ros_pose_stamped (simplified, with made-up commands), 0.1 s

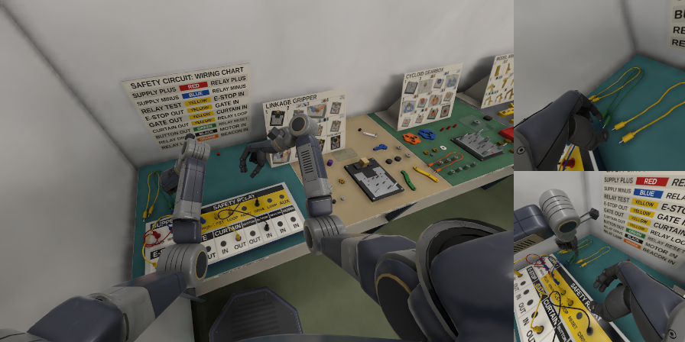R 509 -64 196, -40 43 -81, 80 60 -8, 24, tips 15 28 124, 24 66 126, 7 67 126, -10 40 66, -21 39 60. L 556 202 106, 8 0 -100, 0 -100 0, 11, tips 14 -28 125, 15 -65 126, 6 -44 74, -10 -40 66, -21 -39 60. Base. Head -11 52. Camera 109 -15 708, 61 -12 -78, -19 -98 0
right_pose: {position: {x: 0.5093, y: -0.0642, z: 0.1960}, orientation: {x: -0.437, y: -0.845, z: -0.104, w: 0.291}}
right_gripper: {position: 0.0240}
right_thumb: {thumb_x: 0.0151, thumb_y: 0.0275, thumb_z: 0.1245}
right_index: {index_x: 0.0237, index_y: 0.0663, index_z: 0.1256}
right_middle: {middle_x: 0.0065, middle_y: 0.0669, middle_z: 0.1258}
right_ring: {ring_x: -0.0098, ring_y: 0.0401, ring_z: 0.0659}
right_little: {little_x: -0.0214, little_y: 0.0390, little_z: 0.0597}
left_pose: {position: {x: 0.5560, y: 0.2023, z: 0.1059}, orientation: {x: 0.999, y: -0.002, z: 0.042, w: 0.000}}
left_gripper: {position: 0.0114}
left_thumb: {thumb_x: 0.0145, thumb_y: -0.0280, thumb_z: 0.1246}
left_index: {index_x: 0.0150, index_y: -0.0652, index_z: 0.1257}
left_middle: {middle_x: 0.0065, middle_y: -0.0436, middle_z: 0.0743}
left_ring: {ring_x: -0.0100, ring_y: -0.0400, ring_z: 0.0658}
left_little: {little_x: -0.0214, little_y: -0.0391, little_z: 0.0599}
base: {forward: 0.0000, left: 0.0000, turn_left: 0.000}
head: {pan: -0.192, tilt: 0.899}

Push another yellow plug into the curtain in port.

right_pose: {position: {x: 0.5251, y: -0.0402, z: 0.1979}, orientation: {x: -0.368, y: -0.872, z: -0.101, w: 0.307}}
right_gripper: {position: 0.0238}
right_thumb: {thumb_x: 0.0152, thumb_y: 0.0277, thumb_z: 0.1237}
right_index: {index_x: 0.0237, index_y: 0.0657, index_z: 0.1250}
right_middle: {middle_x: 0.0065, middle_y: 0.0670, middle_z: 0.1258}
right_ring: {ring_x: -0.0097, ring_y: 0.0397, ring_z: 0.0657}
right_little: {little_x: -0.0212, little_y: 0.0390, little_z: 0.0597}
left_pose: {position: {x: 0.5619, y: 0.2133, z: 0.0677}, orientation: {x: 0.999, y: -0.001, z: 0.042, w: -0.002}}
left_index: {index_x: 0.0149, index_y: -0.0655, index_z: 0.1257}
left_middle: {middle_x: 0.0065, middle_y: -0.0435, middle_z: 0.0744}
left_ring: {ring_x: -0.0101, ring_y: -0.0401, ring_z: 0.0663}
left_little: {little_x: -0.0212, little_y: -0.0392, little_z: 0.0600}
head: {pan: -0.190, tilt: 0.898}
